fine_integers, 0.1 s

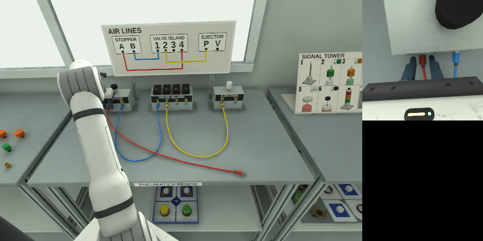R 497 552 59, 26 15 -95, 51 -86 0, 26. Base. Camera -14 -224 648, 65 41 -64, 51 -86 -4
49740,55153,5907,-29207,-7952,-4436,2637,0,0,0

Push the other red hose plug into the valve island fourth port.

49156,54240,8180,-29431,-7327,-4469,3037,5,1,2
